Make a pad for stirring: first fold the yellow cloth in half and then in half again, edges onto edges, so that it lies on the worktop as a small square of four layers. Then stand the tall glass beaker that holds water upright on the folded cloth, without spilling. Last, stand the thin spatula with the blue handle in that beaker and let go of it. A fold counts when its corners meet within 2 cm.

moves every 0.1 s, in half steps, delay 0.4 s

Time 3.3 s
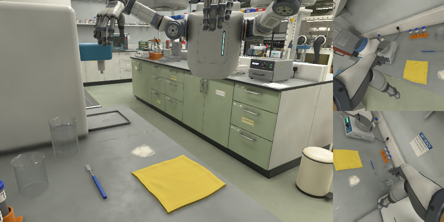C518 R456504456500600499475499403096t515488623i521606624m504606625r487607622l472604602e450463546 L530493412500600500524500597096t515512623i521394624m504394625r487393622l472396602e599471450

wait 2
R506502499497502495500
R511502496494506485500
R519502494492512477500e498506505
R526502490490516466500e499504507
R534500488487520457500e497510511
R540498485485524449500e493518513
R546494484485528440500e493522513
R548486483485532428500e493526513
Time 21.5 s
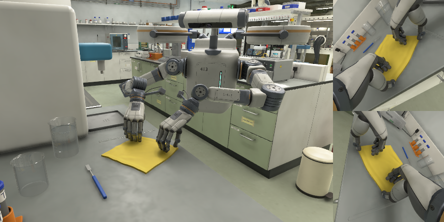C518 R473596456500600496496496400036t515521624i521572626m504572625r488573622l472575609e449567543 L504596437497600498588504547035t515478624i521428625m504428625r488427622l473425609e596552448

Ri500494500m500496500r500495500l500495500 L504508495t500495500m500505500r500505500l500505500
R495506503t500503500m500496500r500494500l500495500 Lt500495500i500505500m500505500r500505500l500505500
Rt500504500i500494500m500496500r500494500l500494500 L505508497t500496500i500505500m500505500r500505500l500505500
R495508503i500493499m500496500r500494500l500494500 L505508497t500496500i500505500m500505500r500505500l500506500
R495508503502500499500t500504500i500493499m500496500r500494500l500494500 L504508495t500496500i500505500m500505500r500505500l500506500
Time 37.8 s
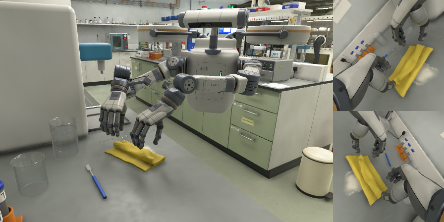C518 R458580435498599489487489402044t515517624i521576625m504577625r487577622l473579610e450565524 L486580413490599494590512541044t515483624i521424625m504423625r488423622l472421610e575540451

R510520501483504503500 L497516506493496516500
R507522501489502501500 L496518505496496509500
R503524501 L497522504498498505500
R501524502 L500524500
R500520500 L501518497
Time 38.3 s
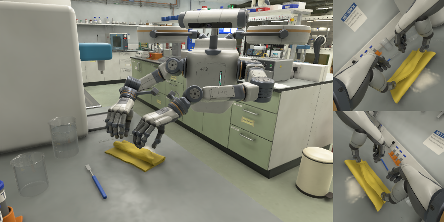C518 R462584434493593465483464408046t515516624i521577625m504577625r487578622l473579610e451571536 L485584416469593482583536543046t515484624i521423625m504422625r488422622l472420610e587546448

R499514498 L498512497
R496508493 L494506494
R494504490 L492502490
R490500487 L491500489
R489500485 L490500487
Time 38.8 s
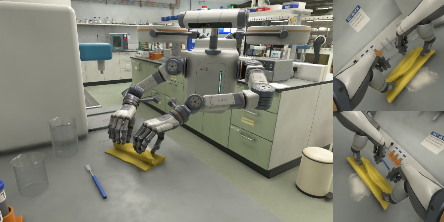C518 R463590434492591460483459410046t515516624i521577625m504577625r487578622l473579610e454575539 L484589417464591480580541544046t515484624i521423625m504422625r488422622l472420610e588552449

R489500485 L489498485
R490498487 L489498485
R493500492
hold
hold
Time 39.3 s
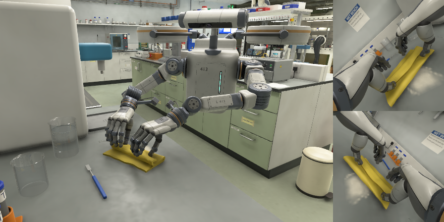C518 R461591432492592460483460410046t515516624i521577625m504577625r487578622l473579610e454575537 L482590414464591480580541544046t515484624i521423625m504422625r488422622l472420610e585551450

hold
hold
R500494500500502500500 L499500498
R500490500 L496502497
R497492495 L495500496
R494496490 L494500494
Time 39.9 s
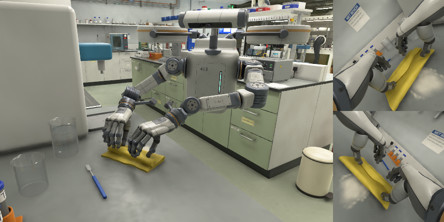C518 R460591430492591460483460410046t515516624i521577625m504577625r487578622l473579610e454575535 L481589412464591480580541544046t515484624i521423625m504422625r488422622l472420610e583550450

R492500486 L495500491
R489500484 L492500490
R488500479 L491500489
R488500479 L490500487
R486500478 L492500486
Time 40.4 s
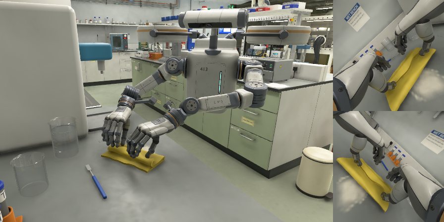C518 R459589429492592460482460410046t515516624i521577625m504577625r487578622l473579610e454575534 L480589411464591480580541544046t515484624i521423625m504422625r488422622l472420610e581550450

R486500478 L492498486
R488498479 L491498484
R488496479 L489498485
R487494480 L489498485
R486492483 L489494485500502500500
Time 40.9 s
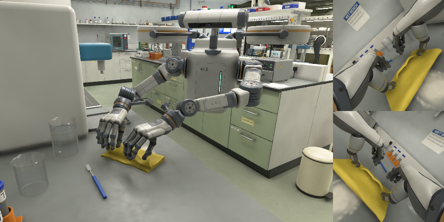C518 R456589423492592461482460410046t515516624i521577625m504577625r487578622l473579610e455575529 L477589408464591480580541544046t515484624i521423625m504422625r488422622l472420610e577549452

R489486485 L493488488
R491478489 L494480490
R496474493 L494474494
R496474497 L496474497
R499482498 L499482498
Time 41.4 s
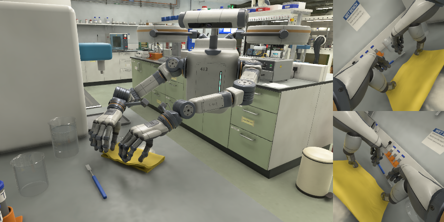C518 R452588418492592461482460410046t515516624i521577625m504577625r487578622l473579610e455574523 L475588404464591480580541543046t515484624i521423625m504422625r488422622l472420610e571549454

hold
R500500500
hold
Rt500505500i500496500m500496500r500495500l500497500 L503498501t500495500i500505500m500504500r500505500l500503500
R501500502501496502500 L513482499500496500500
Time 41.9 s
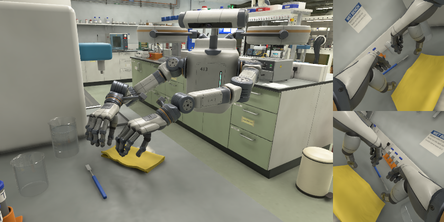C518 R451582416492591460482460410046t515516624i521577625m504577625r487578622l473579610e455572520 L474582402464591480580541543046t515484624i521423625m504422625r488422622l472420610e569546454

R500498504504488503500i500496500m500496500r500496500 L529462498500492500500m500504500
R502496508506476503500t500507500i500497500m500499500l500498500 L546448497500490500500t500497500i500501500m500500501l500503500
R504496511509468504500t500501500i500499500m500499500 L563446497500488500500t500491499i500504500m500502500e575462474
R506496515512460505500t500506499i500497500m500498500 L580450496500488500500t500498500i500501500m500501500e588464476
R505494518515454506500t500498500i500501500m500499500e492482498 L594460496500486500500t500502500i500499500e594472484
R505494518516450507500i500501500e495480478 L598468496502486499500i500498500e595480490
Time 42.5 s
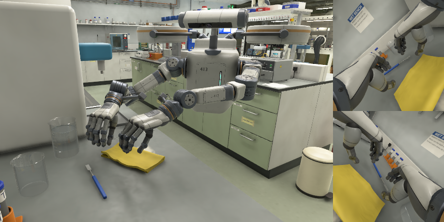C518 R451582416492592461484460410039t515520624i521574625m504574625r487573622l473577610e454571521 L476579402464591480579541545038t515480624i521427625m504426625r488426622l472423610e574543452

R506492515516450507500 L600468495502486499500e591480499
R506492515515450506500 L600466495502486499500
R507494517515450506500 L601468496502486499500
R507492517514452508500 L598466496500486500500
R509496516514452508500 L594470496499486498500
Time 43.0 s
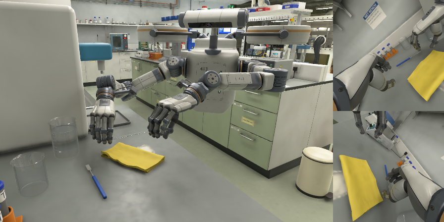C518 R452581421501596472524472407034t515523624i521572625m504572625r487573622l473575610e451564519 L499566401467591475573541555035t515478624i521428625m504427625r488427622l472425610e598535447

R507494517515452506500 L585474496502488499500
R506494515515456506500 L570480498502490499500e550486520
R506496510510464506500 L546486497502494499500
R505498509507474505500 L526492497502496499500
R501500506506484503500 L511498499
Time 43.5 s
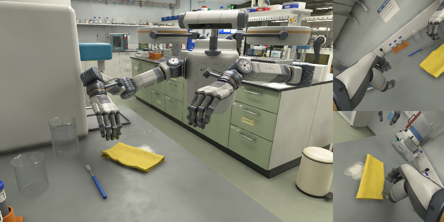C518 R455579426505599487565487425036t515522624i521573625m504572625r487573622l473575610e453558507 L527557399471591470564542564036t515479624i521428625m504427625r488427622l472425610e621532450

R499500503504492503500 L503498501
R501500502
R500500500500500500500
hold
hold
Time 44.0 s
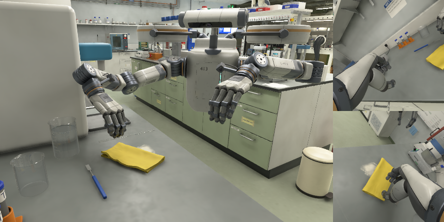C518 R456578429503600497585496447036t515522624i521573625m504572625r487573622l473575610e457550498 L538554399473591470561541568036t515479624i521428625m504427625r488427622l472425610e630530454

R503520501
R506544503
R505552504
R504550503
R501544502502500499500
